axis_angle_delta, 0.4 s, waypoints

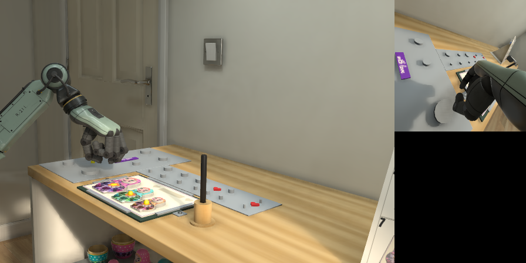R 465 -312 835, 0 -1 -100, 29 -96 1, 5, tips 22 39 129, 24 74 131, 8 52 89, -13 49 80. Camera -414 -1090 1140, 86 48 -18, 49 -87 3

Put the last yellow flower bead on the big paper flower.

position: 7.0 10.7 -0.3; rotation: 0.11 0.01 -0.99 5.3; gripper: 0.5; thumb: 0.0 0.0 0.0; index: 0.0 0.0 0.0; middle: 0.0 0.0 -0.1; ring: 0.0 0.0 0.0
